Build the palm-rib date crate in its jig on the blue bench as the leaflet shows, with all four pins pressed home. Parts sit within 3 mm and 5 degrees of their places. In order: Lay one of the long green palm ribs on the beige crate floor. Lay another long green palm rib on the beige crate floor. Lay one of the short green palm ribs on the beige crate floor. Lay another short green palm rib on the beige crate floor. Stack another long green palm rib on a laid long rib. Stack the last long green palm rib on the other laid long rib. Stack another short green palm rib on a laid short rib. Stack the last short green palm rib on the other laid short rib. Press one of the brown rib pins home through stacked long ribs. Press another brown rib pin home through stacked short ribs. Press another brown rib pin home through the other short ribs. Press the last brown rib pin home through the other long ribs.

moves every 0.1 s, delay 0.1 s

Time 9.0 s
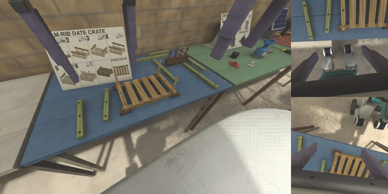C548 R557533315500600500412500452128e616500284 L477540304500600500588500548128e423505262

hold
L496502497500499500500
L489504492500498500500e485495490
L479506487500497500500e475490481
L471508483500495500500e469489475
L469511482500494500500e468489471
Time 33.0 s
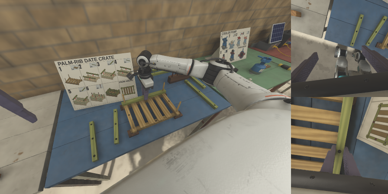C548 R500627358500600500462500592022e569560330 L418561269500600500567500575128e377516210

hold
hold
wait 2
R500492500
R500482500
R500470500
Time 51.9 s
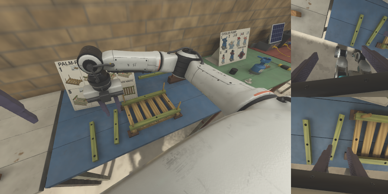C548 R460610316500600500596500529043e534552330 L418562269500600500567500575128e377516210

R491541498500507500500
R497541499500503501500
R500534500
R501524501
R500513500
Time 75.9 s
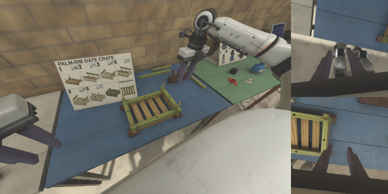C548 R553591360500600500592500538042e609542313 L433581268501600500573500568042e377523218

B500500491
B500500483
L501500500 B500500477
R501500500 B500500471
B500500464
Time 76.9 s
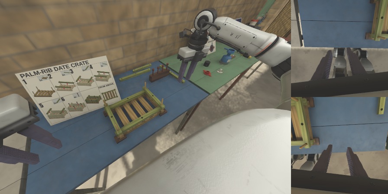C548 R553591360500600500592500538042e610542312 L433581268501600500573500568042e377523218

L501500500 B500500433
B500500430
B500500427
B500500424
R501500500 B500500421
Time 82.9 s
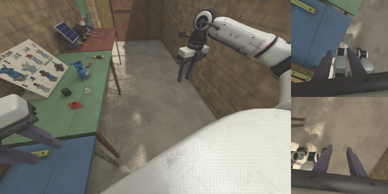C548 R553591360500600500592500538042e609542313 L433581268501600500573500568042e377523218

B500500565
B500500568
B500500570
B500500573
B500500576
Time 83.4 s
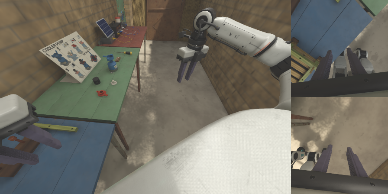C548 R553591360500600500592500538042e606542316 L433581268501600500573500568042e377523214

B500500578
R499500500 L500500499 B500500579
B500500581
B500500583
B500500583
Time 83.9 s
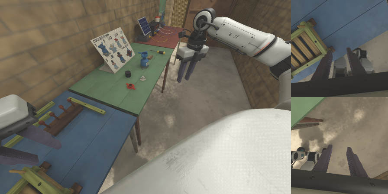C548 R553591360500600500592500538042e609542313 L433581267501600500573500568042e377523218

B500500584
B500500584
B500500584
B500500584
B500500584
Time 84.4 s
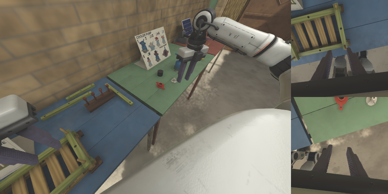C548 R553591360500600500592500538042e606542316 L433581267501600500573499568042e377523213

B500500583
B500500581
B500500580
B500500578
B500500576
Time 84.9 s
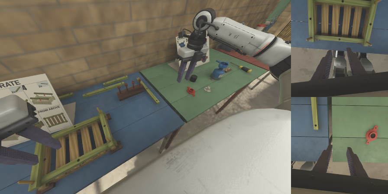C548 R553591360500600500592500538042e606542316 L433581267501600500573499568042e377523214

B500500574
B500500571
B500500568
R501500500 B500500565
B500500561
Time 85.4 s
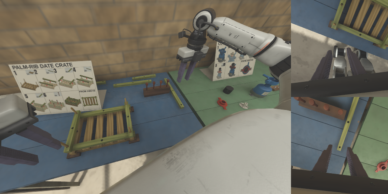C548 R553591360500600500592500538042e607542315 L433581267501600500573499568042e377523214

B500500558
B500500554
L500500501 B500500550
B500500546
B500500542
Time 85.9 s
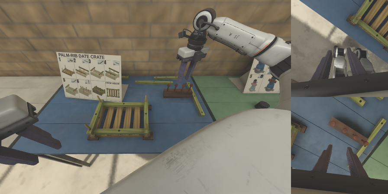C548 R553591360500600500592500538042e607542315 L433581268501600500573499568042e377523216

B500500537
R501500500 B500500532
B500500527
B500500523
B500500518
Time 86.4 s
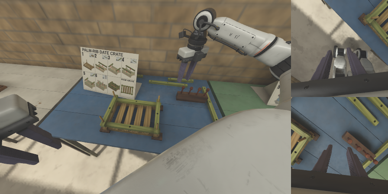C548 R553591360500600500592500538042e608542314 L433581268501600500573500568042e377523217

R501500499 L501500501 B500500513
B500500507
hold
hold
hold
hold
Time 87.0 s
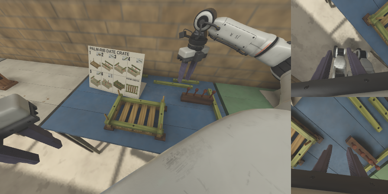C548 R553591360500600500592500538042e609542313 L433581268500600500573500568042e377523218

B505500500
B516500500
B526500500
B526500500
B515500500
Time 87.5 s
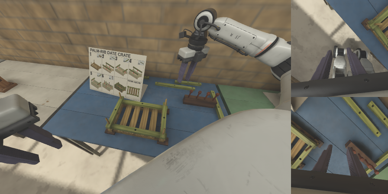C548 R553592360500600500592500538042e610542311 L433581268500600500573500568042e378523217

hold
hold
hold
hold
hold
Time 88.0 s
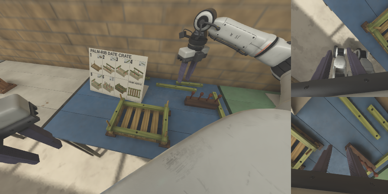C548 R553592360500600500592500538042e610542312 L433581268501600500573500568042e377523218

hold
R501500504500496500500
R502500509500492500500
R504501513500488500500
R505502516500485500500
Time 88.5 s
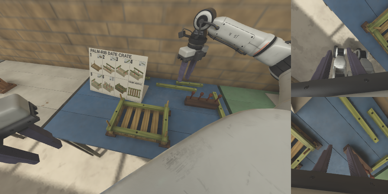C548 R554591362500600500589500546042e609542313 L433581268500600500573500568042e377523218

R506504518500484500500
R505506519501484500500
R505508519501484500500
R506510519500483500500
R505511520500483500500
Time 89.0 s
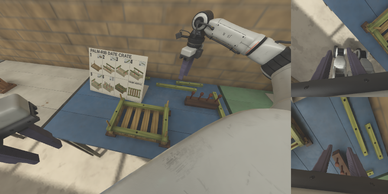C548 R557595373500600499568501573042e604543317 L433581268500600500573500568042e377523218

R504513521501484500500
R503514520501483500500
R504515520501483500500
R503519523501484500500
R503523523501484500500
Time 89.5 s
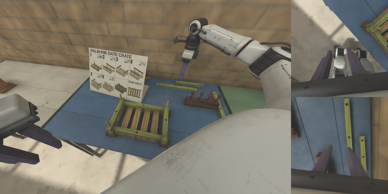C548 R559604385499600500542500591042e598545321 L433581268500600500573500568042e377523219

R502529521501485500500
R501535518501487499500
R500539512501492499500
R500540506501497500500
R500533502
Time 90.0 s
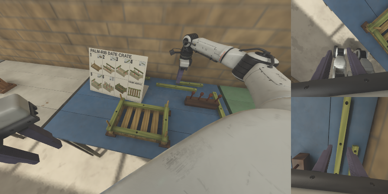C548 R560621393500600500523500597042e592550325 L433581268500600500573500568042e377523218

R500523501
R500511500
hold
R500500500500500500500
R500500500
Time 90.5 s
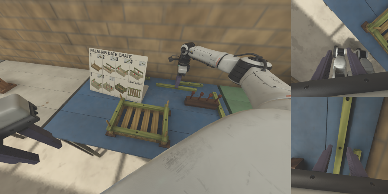C548 R560630393500600500523500597042e590554325 L433581268500600500573500568042e377523218

hold
R500503500
R501507501500499500500
R501512501
R500515502
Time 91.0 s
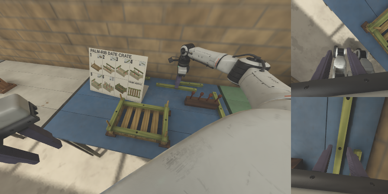C548 R560632393500600500522500597042e590554325 L433581268500600500573500568042e377523218

R500513501
R500510500500499500500
R500505500
hold
hold
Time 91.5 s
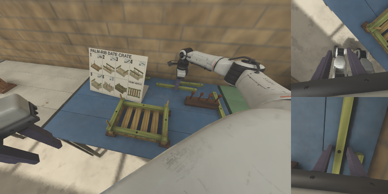C548 R560637394500600500521500598042e588557325 L433581268500600500573500568042e377523218

R500500500500500500460
R500500500500500500460
R500500500500500500460
hold
R500500500500500500473
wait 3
R500490500500501500500
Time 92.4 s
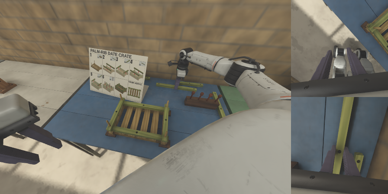C548 R560637394500600500521500598022e588557325 L433581268500600500573500568042e377523218

R500478500
R500466499
R500459497499501499500
R499457492
R497458487
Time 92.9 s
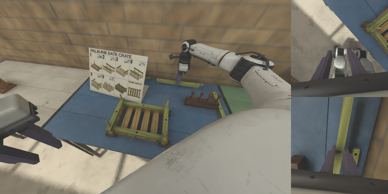C548 R560621393500600500523500597022e592550324 L433581268500600500573500568042e377523218

R495460481
R493463476
R490469471
R487475466e517490489
R485485462
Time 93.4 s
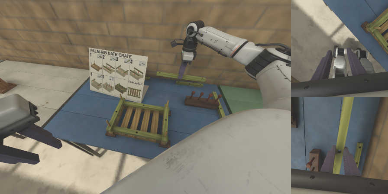C548 R556601380501600501523499597022e601544319 L433581268501600500573500568042e377523218

R483493460499499501500
R479496460
R476497460499499500500
R473498461499499500500
R471498464
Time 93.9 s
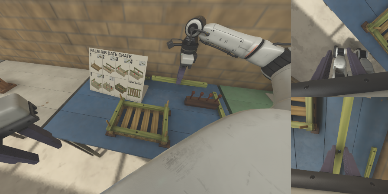C548 R545597358501600501522499598022e606543316 L433581268501600500573500568042e377523218

R468499468498498501500
R465500472
R461501479
R458503486
R457504490e466501519
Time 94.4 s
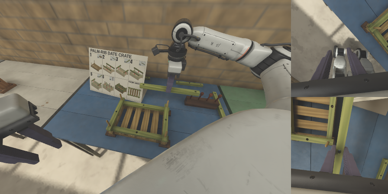C548 R526597343501600500520500598022e594545324 L433581268500600500573500568042e377523219

R457505492e465501517
R456505495e461501516
R456507497
R464505499501499501500
R475504500
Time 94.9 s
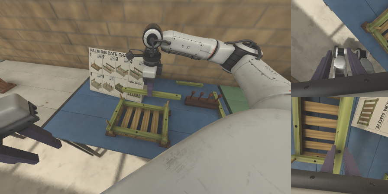C548 R502599340501600499520501598022e574545332 L433581268500600500573500568042e377523218

R487502501
R496501500500500500500
hold
hold
hold
R501501499
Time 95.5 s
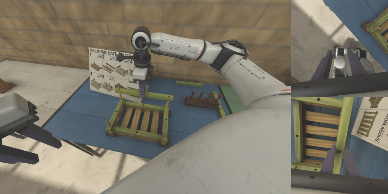C548 R497600340501600500519500598022e571546332 L433581268500600500573500568042e377523218

R502503498
R501504499500500501500
R500505500
R500505500
R501505500
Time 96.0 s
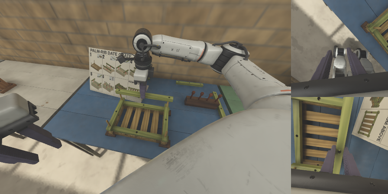C548 R498602340500600500519500598022e572547332 L433581268501600500573500568042e377523218

R501505501
R501506500
R500506500
R500506500
R500505500
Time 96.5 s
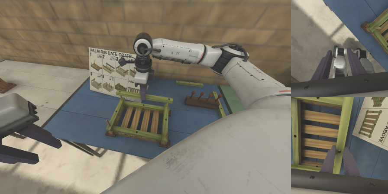C548 R498606340500600500519500598022e573548332 L433581268501600500573500568042e377523218

R500505500
R500505500
R500505500
R500505500
R501506500
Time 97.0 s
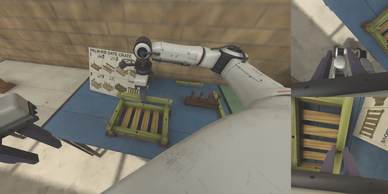C548 R498608340500600500519500598022e573549332 L433581268500600500573500568042e377523218

R501506501
R500506501
R500505500
R500505500
R500506500
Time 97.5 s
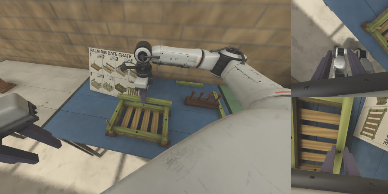C548 R498612340500600500519500598022e573551331 L433581268500600500573500568042e377523218

R500506500
R500505500
R500505500
R500505500
R500505500
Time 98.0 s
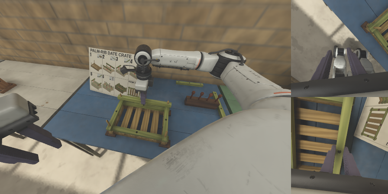C548 R498615340500600500519500598022e573552331 L433581268500600500573500568042e377523218

R500505500
hold
R501501500
hold
hold
R500501500500500500521
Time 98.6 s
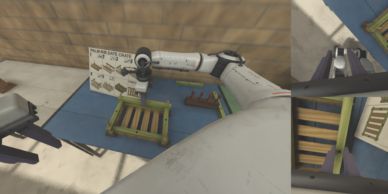C548 R498617340500600500519500598022e573553331 L433581268500600500573500568042e377523219

hold
hold
hold
hold
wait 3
R501490500
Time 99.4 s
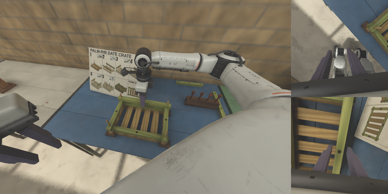C548 R498617340500600500519500598043e573553331 L433581268500600500573500568042e377523218

R502480500500501500500
R506470499500503500500
R511464498500506499500
R522469497500511499500
R533478497500515500500
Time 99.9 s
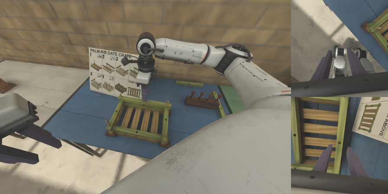C548 R504601339500600500529499596043e578547331 L433581268501600500573500568042e377523218

R540487497500516500500
R542492496499517500500
R542497496499517500500
R543500498500517499500
R543501497500516499500
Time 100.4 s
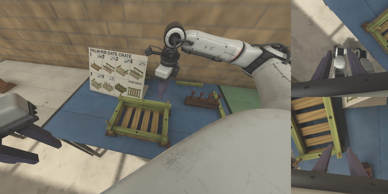C548 R527597338500600501558500581043e599544321 L433581268501600500573500568042e377523218

R542501497499516500500
R542500497499516500500
R542500498500516499500
R542501498500515499500
R543502497499515499500
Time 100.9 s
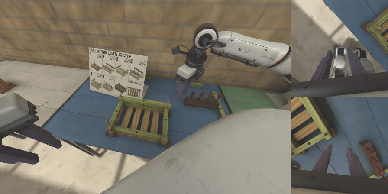C548 R551598336500600500580500560043e618541303 L433581268501600500573500568042e377523218

R543502498499515500500
R543501499500515500500
R544500498500515499500
R544501496500515499500
R543501497500515500500
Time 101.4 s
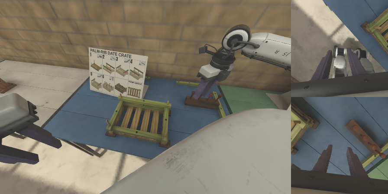C548 R575598335500600500594500534043e629536282 L433581268501600500573500568042e377523218

R542501498500515500500e510497468
R542503499500515499500
R542504500500515499500
R542504499500515499500
R541505498500515500500
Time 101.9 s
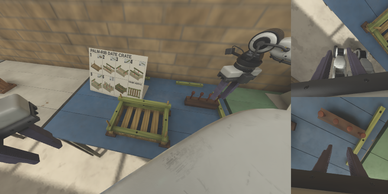C548 R598600334500600500600500506043e633534267 L433581268501600500573500568042e377523218

R539510499500514500500
R537518500500512499500e501501489
R532526501500511499500
R527532501501509499500
R518538500501505499500
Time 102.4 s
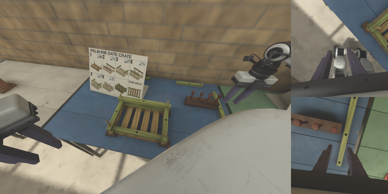C548 R617612334500600500599500483043e633534261 L433581268501600500573500568042e377523218

R509540500500502500500
R503533500500501500500e500505506
R501523500
R500511500
R500503499
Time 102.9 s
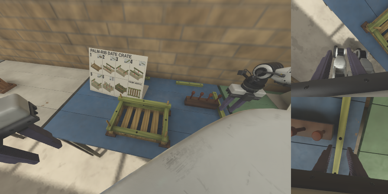C548 R620627334500600499598500481043e633535264 L433581268501600500573500568042e377523218

hold
hold
R500503500
R500507501
R500511501
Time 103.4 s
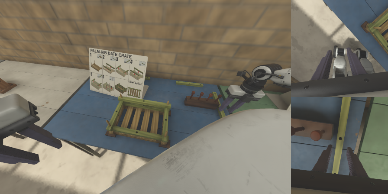C548 R620628334500600500598500481043e633535264 L433581268500600500573500568042e377523218

R499514500
R499515500
R500514501
R500511500
R500508500
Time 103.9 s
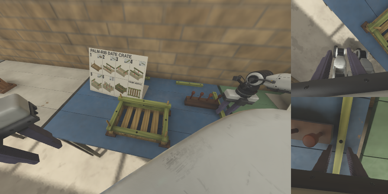C548 R620636334500600500598500481043e633536267 L433581268500600500573500568042e377523218

hold
R500501500
R500500500500500499460
R500500500500500499460
R499500500500500500460
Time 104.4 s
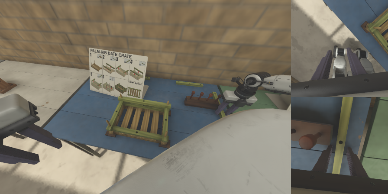C548 R620637334501600500598499481043e633536268 L433581268500600500573500568042e377523218

hold
R500500500500500500466
hold
hold
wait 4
R500490500500500501500
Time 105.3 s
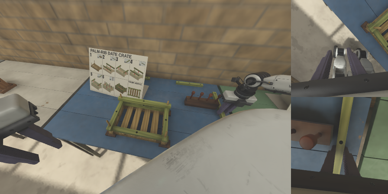C548 R620638334501600500598499481021e632536268 L433581268500600500573500568042e377523218

R499479499e502501488
R499468499
R500460500
R499457500
R498457500
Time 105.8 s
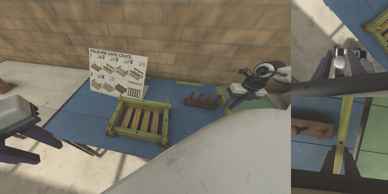C548 R619620334500600500598500481021e633535262 L433582268501600500573500568042e377524218

R496457498500499500500e500499493
R491459497500498500500e500499494
R480466497500495500500
R469474497499493500500
R461485497499490500500
